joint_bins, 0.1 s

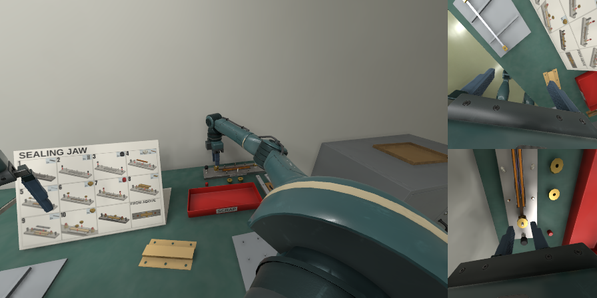R joints 69 56 -52 53 68 -99 112, 516 -543 910, -1 0 -100, -85 52 1, 34. L joints 112 17 -92 80 -70 98 -116, 479 43 1088, 0 0 -100, 0 -100 0, 110. Torso joints 358. Base. Head -51 28. Camera 86 -71 1314, 55 -69 -47, -78 -63 0

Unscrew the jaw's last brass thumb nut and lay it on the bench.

125 128 128 127 128 131 128 79 128 128 128 128 128 128 128 255 128 128 128 128 128 128
